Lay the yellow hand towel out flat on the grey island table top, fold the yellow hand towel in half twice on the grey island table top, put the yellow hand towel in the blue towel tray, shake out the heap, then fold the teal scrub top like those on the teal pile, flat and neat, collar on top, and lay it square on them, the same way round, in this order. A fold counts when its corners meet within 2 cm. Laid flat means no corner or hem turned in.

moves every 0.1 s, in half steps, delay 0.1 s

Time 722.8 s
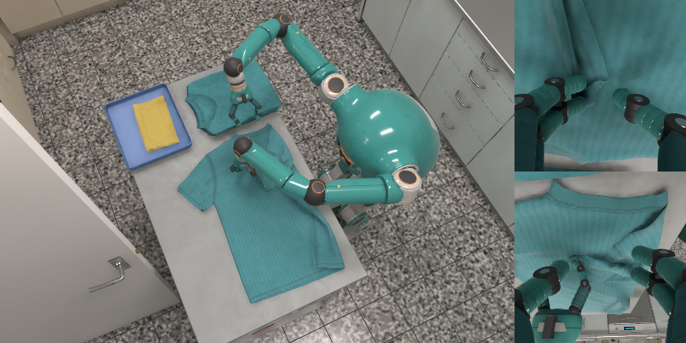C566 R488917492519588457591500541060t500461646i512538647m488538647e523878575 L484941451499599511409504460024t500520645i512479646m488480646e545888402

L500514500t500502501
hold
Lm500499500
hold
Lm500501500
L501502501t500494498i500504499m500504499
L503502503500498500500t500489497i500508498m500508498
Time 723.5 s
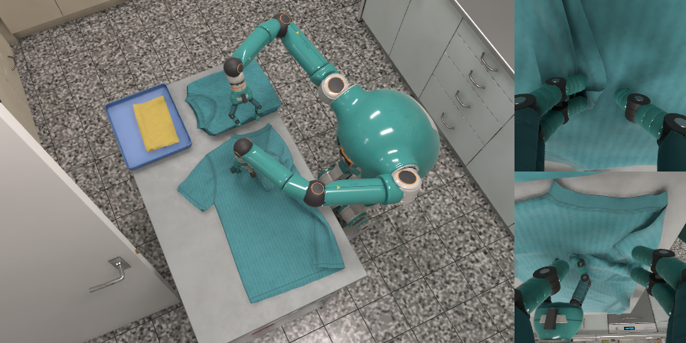C566 R488917492519588457591500541060t500461646i512538647m488538647e523878575 L484943451499599511409504460025t500522645i512479647m488480646e545889402

L506504503t500484494i500512496m500512496
Lt500486494i500512496m500511496
L503502503t500490496i500509497m500509497
Lt500494499i500506499m500506499
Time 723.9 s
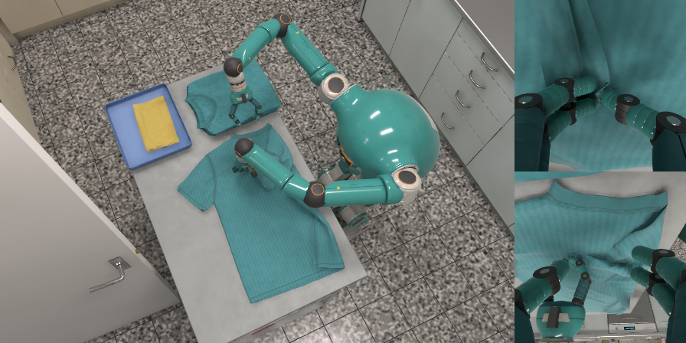C566 R488917492519588457591500541060t500461646i512538647m488538647e523878575 L485943452499599511409504459000t500506640i512491643m488492643e545890401

L503500503i500504499m500505499
Lt500495499i500505499m500506499
L501498501t500494498i500506499m500507498
L501498501t500493497i500506498
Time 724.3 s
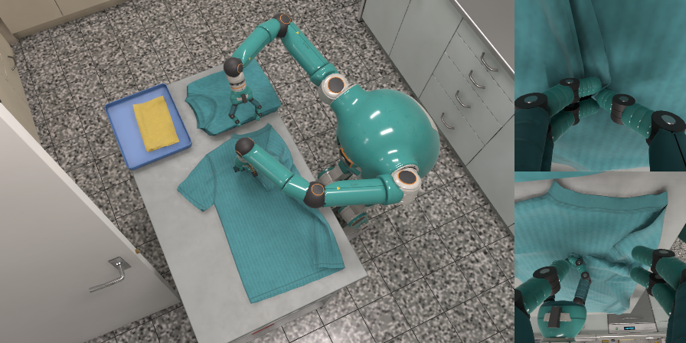C566 R488917492519588457591500541060t500461646i512538647m488538647e523878575 L485943452499599511409504459000t500505641i512493643m488492644e545889401

Li500507498m500508497
Lt500492497m500509497
hold
Li500507497
Lt500491496m500510496
Li500508497
hold
Lt500490496
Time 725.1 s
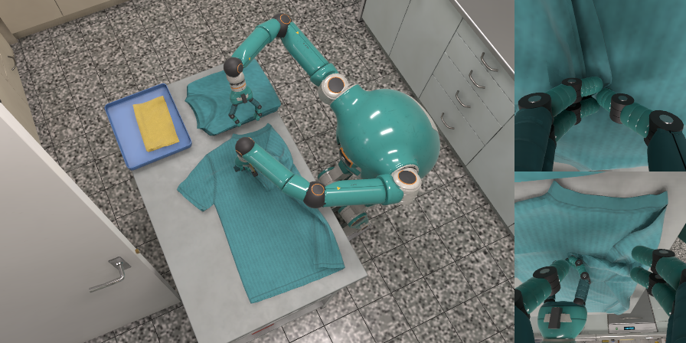C566 R488917492519588457591500541060t500461646i512538647m488538647e523878575 L485943452499599511409504459000t500505643i512494645m488493645e545889401

hold
L500498500t500490495
L503492500t500490495i500509496m500511496
L506484503501500501500
L507478504
L506478503501500501500t500489495e504482493
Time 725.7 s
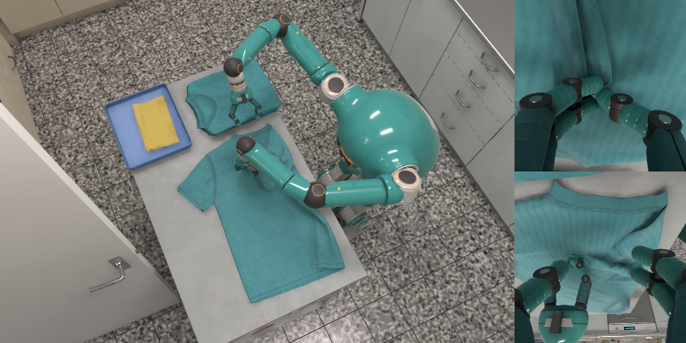C566 R488917492519588457591500541060t500461646i512538647m488538647e523878575 L486940453498599512409503459000t500505643i512494645m488493646e546888400

L506478503m500511495
L504476501503500500500
L504474501i500509496m500512495
L504476501501502501500t500489494
